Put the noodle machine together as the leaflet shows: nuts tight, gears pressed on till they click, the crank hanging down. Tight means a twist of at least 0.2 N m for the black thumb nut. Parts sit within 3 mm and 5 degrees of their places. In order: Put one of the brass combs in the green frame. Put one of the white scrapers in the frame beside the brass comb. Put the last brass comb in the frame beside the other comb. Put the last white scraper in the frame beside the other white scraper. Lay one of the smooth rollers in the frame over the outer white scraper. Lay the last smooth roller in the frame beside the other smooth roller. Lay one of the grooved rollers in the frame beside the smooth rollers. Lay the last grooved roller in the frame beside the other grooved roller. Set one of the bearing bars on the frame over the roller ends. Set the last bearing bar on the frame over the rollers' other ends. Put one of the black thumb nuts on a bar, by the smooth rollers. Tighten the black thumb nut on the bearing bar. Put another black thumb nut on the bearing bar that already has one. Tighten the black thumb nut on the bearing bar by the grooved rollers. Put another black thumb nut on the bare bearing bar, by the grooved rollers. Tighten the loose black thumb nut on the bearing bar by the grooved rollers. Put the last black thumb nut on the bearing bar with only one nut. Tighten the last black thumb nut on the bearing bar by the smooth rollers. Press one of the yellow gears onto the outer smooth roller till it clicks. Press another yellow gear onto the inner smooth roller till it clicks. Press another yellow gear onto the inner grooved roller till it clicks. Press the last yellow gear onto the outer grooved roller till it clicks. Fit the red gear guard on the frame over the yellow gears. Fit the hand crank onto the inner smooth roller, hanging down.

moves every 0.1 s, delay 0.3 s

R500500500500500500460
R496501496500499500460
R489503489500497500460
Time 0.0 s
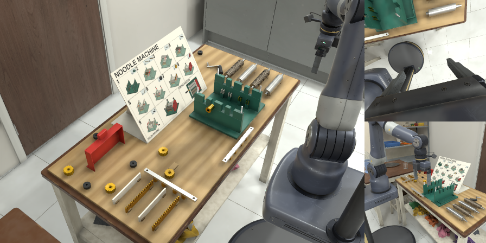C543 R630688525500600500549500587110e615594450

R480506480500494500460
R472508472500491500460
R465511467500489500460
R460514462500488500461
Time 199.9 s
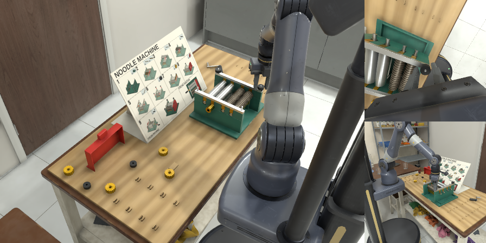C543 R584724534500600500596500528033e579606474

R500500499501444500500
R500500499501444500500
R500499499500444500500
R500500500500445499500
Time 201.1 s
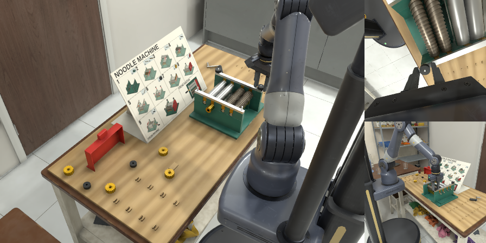C543 R585724535500600500422500562028e579606474

R499500499500517500500
R499500499500534500500
R499500499500546500500
R499500500500554500500
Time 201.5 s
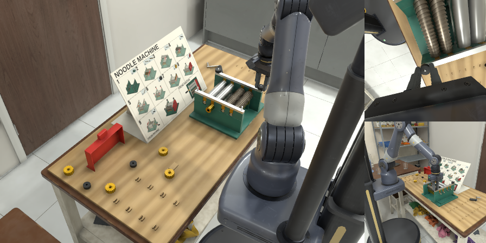C543 R585724535500600500424500565024e579606474

R499500500500556500500
R499500500500556500500
R499500500500557500500
R499500500500557500500
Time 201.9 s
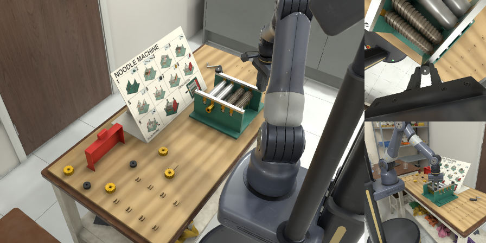C543 R585724534500600500484500599024e579606474

R499500500500557500500
R499500500500557500500
R499500500501557500500
R499500500501557500500
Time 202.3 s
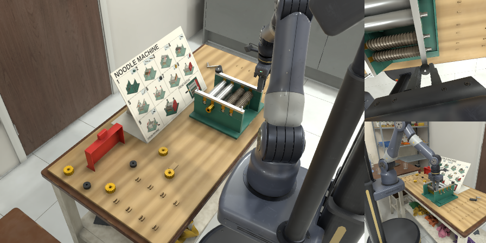C543 R585724534500600500564500577024e579606474

R499500500500557500500
R500500500500556500500
R500500501500556500500
R500500501500557500500
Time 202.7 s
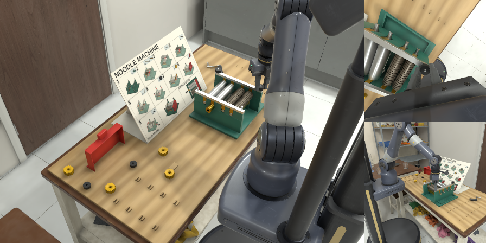C543 R585724534500600500600500503024e579606474

R500500501500556500500
R500500501500556500500
R500499500500557500500
R500499500500556500500
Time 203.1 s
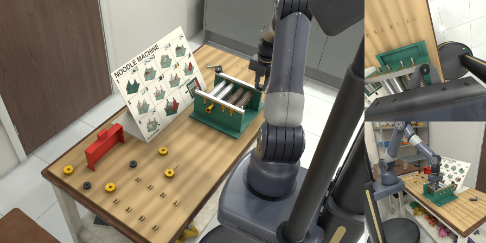C543 R584724534500600500568500427024e579606474

R500499500500556500500
R500499500500556500500
R500499500500557500500
R500499500500556500500
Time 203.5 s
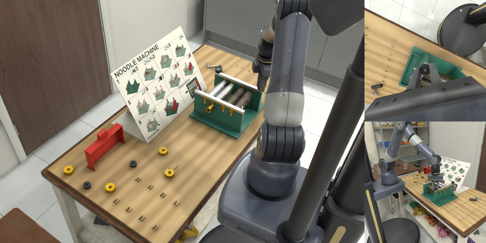C543 R584724534500600500491500400024e579606474

R500499500500553500500
R500499499500548500500
R500499499500537500500
R500499499500526500500
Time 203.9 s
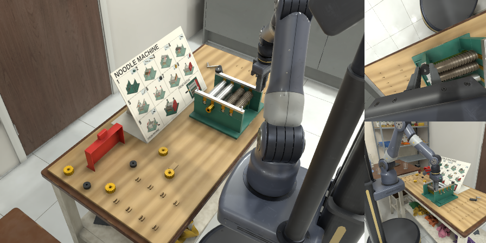C543 R584724535500600500419500441024e579606474

R500499499500514500500
hold
hold
hold
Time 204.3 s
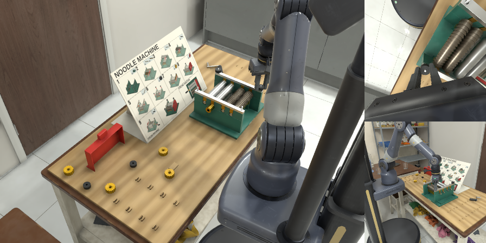C543 R584724535500600500401500486024e579606474

hold
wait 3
R500499499500500500515
R500499499500500500509
hold
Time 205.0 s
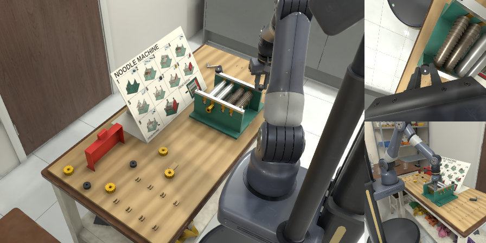C543 R584724535500600500401500488024e579606474

R500499499
R500499499500491500500
R500499499500474500500
R500499500500459500500
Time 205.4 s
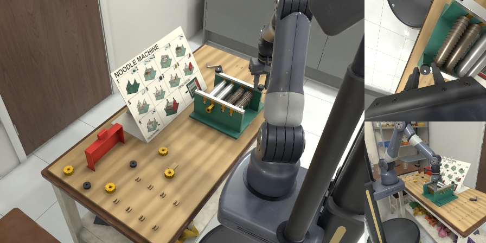C543 R584724534500600500401500488033e579606474

R499500500500450500500
R499500500500446500500
R500499499500443500500
R500499499500443500500
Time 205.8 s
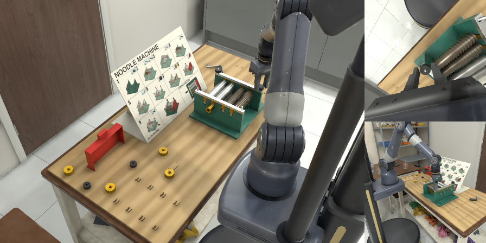C543 R584724534500600500422500438033e579606474

R500499499500444500500
R500499500500445500500
R500500500500445500500
R500500500500444500500
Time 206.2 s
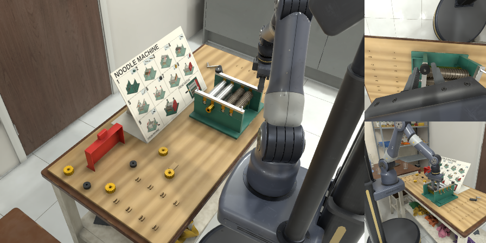C543 R584724534500600500496500400033e579606474

R500500499500443500500
R500500499500443500500
R500500499500444500500
R500500500500443500500
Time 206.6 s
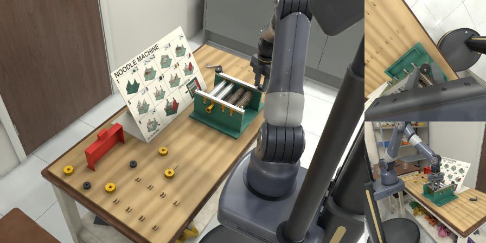C543 R584724534500600500572500430033e579606474

R501499500500444500500
R501499499500445500500
R500500499500444500500
R500500499500444500500
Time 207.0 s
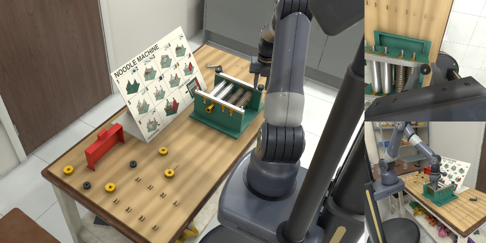C543 R585724534500600500600500508033e579606474

R500500500500444499500
R500499500500444499500
R499499499500444500500
R499500499500444500500
